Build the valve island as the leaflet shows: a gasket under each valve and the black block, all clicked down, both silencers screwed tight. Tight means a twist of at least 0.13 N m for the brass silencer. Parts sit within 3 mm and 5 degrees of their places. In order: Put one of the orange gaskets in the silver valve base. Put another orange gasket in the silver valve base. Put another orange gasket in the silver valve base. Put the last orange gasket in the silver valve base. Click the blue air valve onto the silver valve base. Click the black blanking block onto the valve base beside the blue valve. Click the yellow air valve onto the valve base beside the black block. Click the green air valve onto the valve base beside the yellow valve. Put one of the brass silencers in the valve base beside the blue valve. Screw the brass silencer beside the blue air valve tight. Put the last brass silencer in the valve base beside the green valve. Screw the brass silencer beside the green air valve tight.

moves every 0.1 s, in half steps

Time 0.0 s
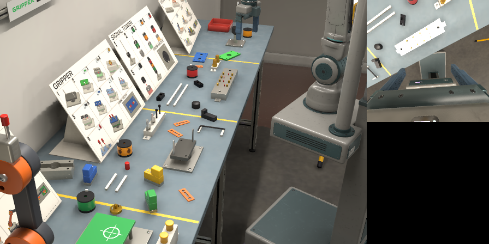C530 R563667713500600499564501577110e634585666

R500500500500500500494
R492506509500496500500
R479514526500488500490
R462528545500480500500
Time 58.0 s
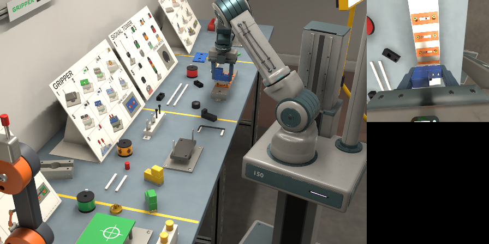C530 R539712702499600501596501472060e537613623

hold
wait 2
R502502500
R506504499500498500500
R506504499
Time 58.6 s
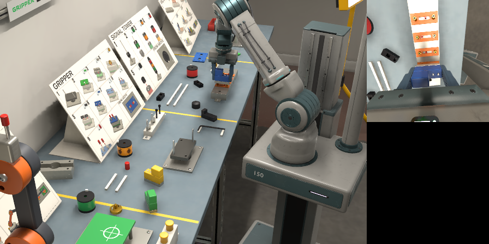C530 R539713702499600501596501472060e537613624

hold
hold
R500504498
R500510498
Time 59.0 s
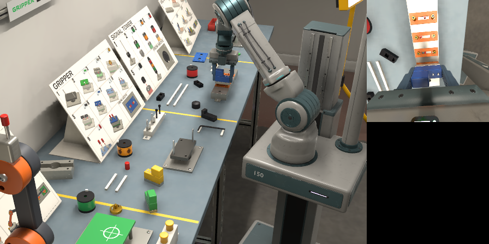C530 R540713701499600501596501472060e537613624

R500512498500498500500
R500510500498496500500
R500512498498500500500
R500514498498506500500
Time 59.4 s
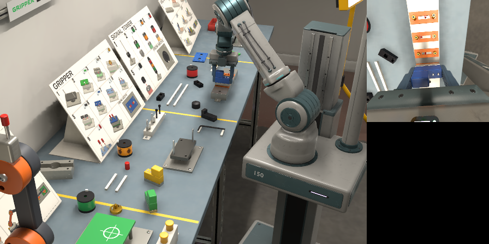C530 R540715702499600500596501473060e537614625

R500516498500504500500
R500520498500500500500
hold
R500514498498498500500
hold
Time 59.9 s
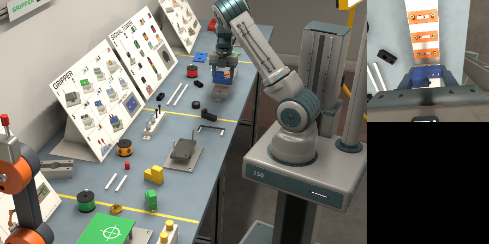C530 R540716702499600501596501472060e536614625

hold
R500508498
R500504498
R500500498
R500498498
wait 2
R500496498
hold
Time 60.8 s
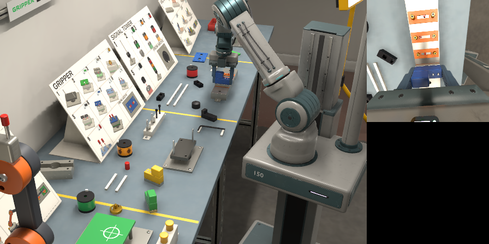C530 R540716702499600500596501472060e536614625

hold
R500496498500498500514
hold
R500496500
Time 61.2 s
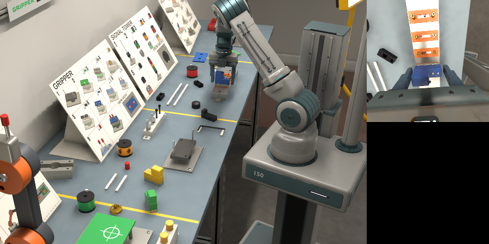C530 R540715701499600500596501473074e536614624

hold
R500490500
R500470500
R500450500
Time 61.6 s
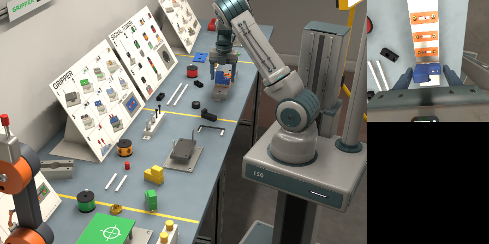C530 R540712701499600500596501473074e537613624

R502438500
R498440488500504500500
R490448467500512500500
R483468440500518500500
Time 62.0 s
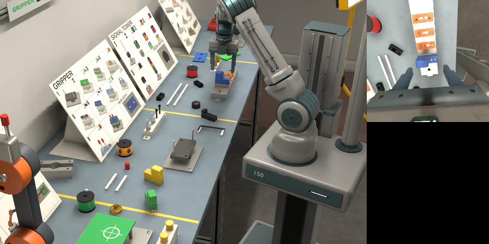C530 R538700697499600500595501468074e540607618

R476490415500520500500
R473508401500518500504
R472514395500518500500
R473514397498518500497
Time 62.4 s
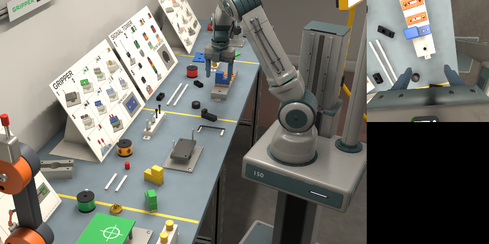C530 R533701677499600501589502455078e542600603

R473514399498518500500
R473514401500518498500
R473516399500520498500
R476516403498518500500
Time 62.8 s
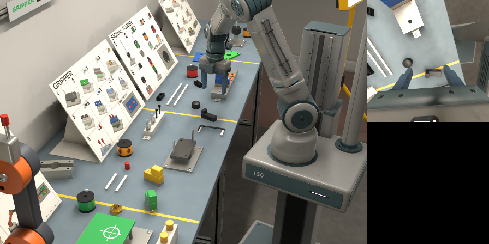C530 R527704656499600501583501444075e546596589

R480518412498516500500e517488448
R484518434500512500504
R488522459500508500500
R495518483500504500497
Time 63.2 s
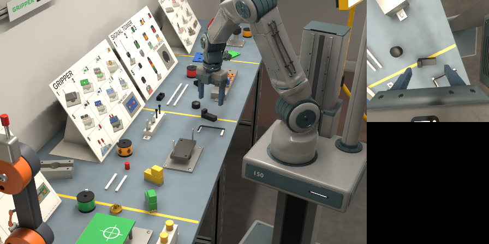C530 R524708644499600501578501437079e548594580

R499510494
hold
hold
hold
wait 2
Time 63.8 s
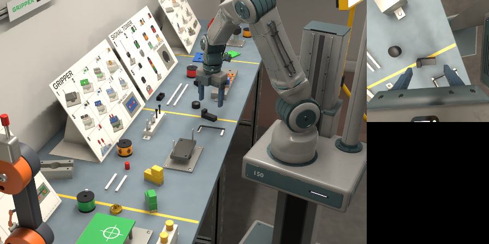C530 R524709644499600501578501437076e548594580

R496524503
R495546505
R495562505
R496560503
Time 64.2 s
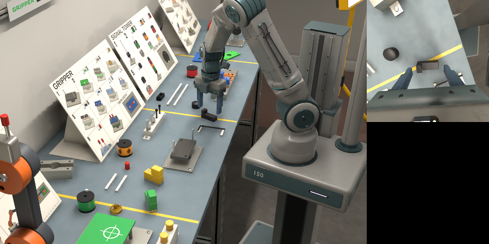C530 R523718645499600501578501437076e541598583

R500550502
R500536502
R500520500
hold
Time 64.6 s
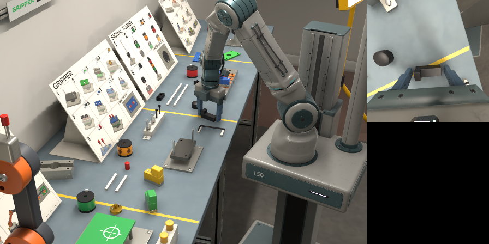C530 R523725645499600501578501437076e536601587

hold
R500498500498500500460
R500500500498500500460
R500500502500500500460
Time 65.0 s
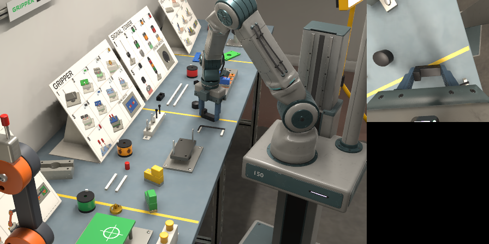C530 R523725645499600500578501437060e536601587

R500500500500500500490
R500500500500500500490
R500500500500500500490
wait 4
R500476500
R503448504
R505420517500494500500
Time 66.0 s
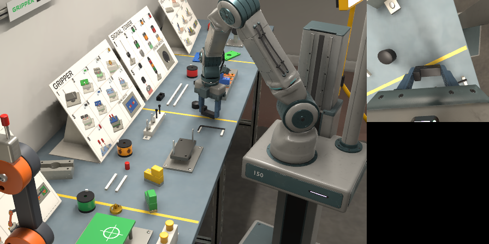C530 R523722645499600500578501437060e539599585

R511408537500488500500
R519420568500484500500
R528440594500482500500
R531460612500482500500
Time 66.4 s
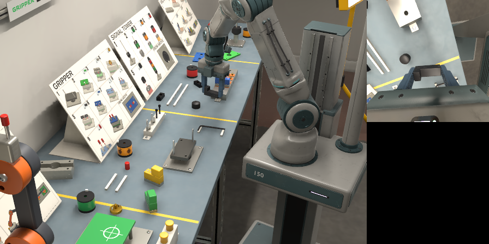C530 R527704658499600500584501446060e546596588

R530470616500482500500
R529476613500482500500
R527476611502482500500
R529474613502482500500
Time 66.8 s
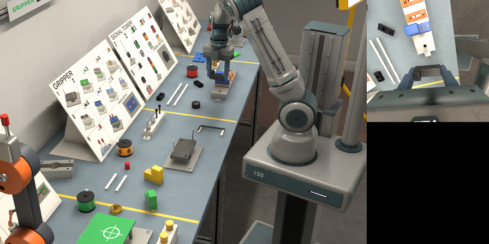C530 R533698681499600500590501457060e542601603

R530476615502482500500
R532488614500480500500
R530504606500480500500
R524536583
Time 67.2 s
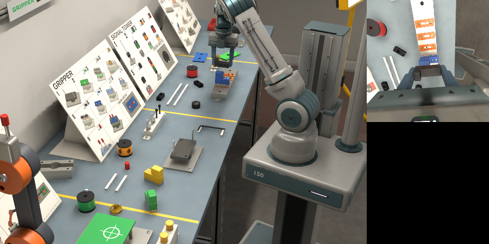C530 R539695702499600499595500468060e540609622

R514564554502494502500
R506574523
R503566506
R502548498
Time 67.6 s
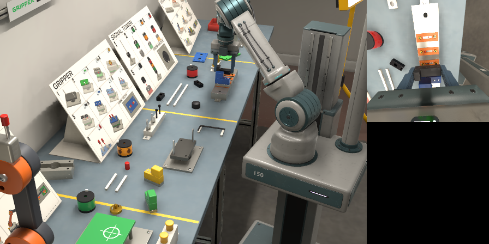C530 R541709711499600500596501473060e539616631

R502530498
R502516498
R500510498
hold
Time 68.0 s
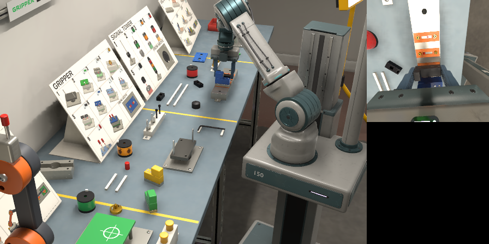C530 R542713711499600500596501472060e538618632

R500502500
hold
hold
R504500499
R506502499500502498500
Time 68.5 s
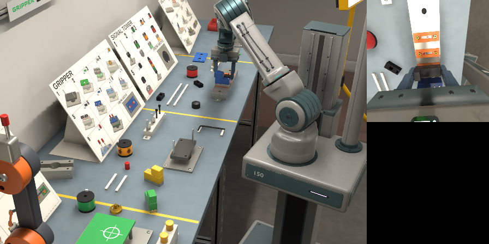C530 R542714711499600500596501472060e538618632

R506502499
hold
hold
hold
R500506500
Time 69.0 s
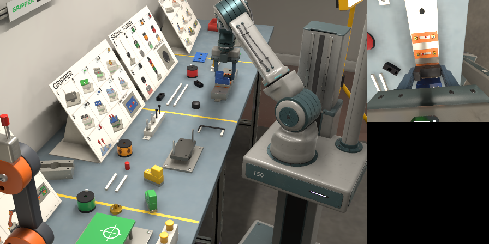C530 R543714711500600500596500472060e538618632

R500510500
R500512500500498502500
R500510500500496502500
R500510498500500500500
